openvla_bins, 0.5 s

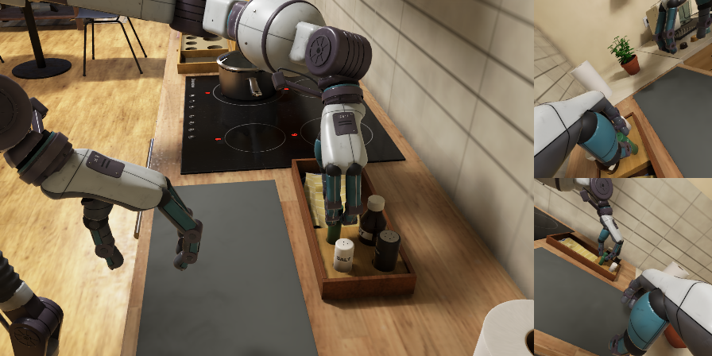R -156 98 651, 10 84 54, 99 -10 -3, 68, tips 21 13 154, 30 102 154, 6 102 154. L 110 51 809, 1 88 48, -11 -48 87, 13, tips 22 -41 153, 30 -74 154, 6 -74 155. Base. Camera 1483, 0 -85 -53

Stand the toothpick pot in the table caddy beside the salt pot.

128 128 128 128 128 128 147 128 128 128 128 128 128 128 128 128 128 136 133 128 128 128 0 128 128 128 128 128 128 128 128 128 128 128 128
